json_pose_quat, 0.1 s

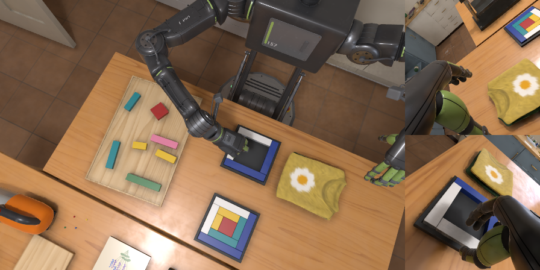R 442 -32 57, -7 5 -100, -4 100 6, 34, tips 15 22 124, 24 71 125, 6 72 125, -10 40 66, -21 39 60. L 384 329 291, 0 0 -100, -100 0 0, 96, tips 15 12 123, 21 -106 124, 4 -106 125, -13 -107 122, -28 -104 102. Base. Camera 692 -32 1014, -24 -12 -96, -41 91 -1
{"right": {"position": [0.442, -0.032, 0.057], "rotation": [0.033, 0.019, -0.999, -0.027], "gripper": 0.034, "thumb": [0.015, 0.022, 0.124], "index": [0.024, 0.071, 0.125], "middle": [0.006, 0.072, 0.125], "ring": [-0.010, 0.040, 0.066], "little": [-0.021, 0.039, 0.060]}, "left": {"position": [0.384, 0.329, 0.291], "rotation": [0.001, 0.707, -0.707, 0.000], "gripper": 0.096, "thumb": [0.015, 0.012, 0.123], "index": [0.021, -0.106, 0.124], "middle": [0.004, -0.106, 0.125], "ring": [-0.013, -0.107, 0.122], "little": [-0.028, -0.104, 0.102]}, "base": [0.000, 0.000, 0.000]}

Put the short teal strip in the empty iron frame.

{"right": {"position": [0.442, -0.057, 0.072], "rotation": [0.033, 0.015, -0.999, -0.027], "gripper": 0.035, "thumb": [0.014, 0.022, 0.124], "index": [0.024, 0.072, 0.125]}, "left": {"rotation": [0.000, 0.707, -0.707, 0.000]}}
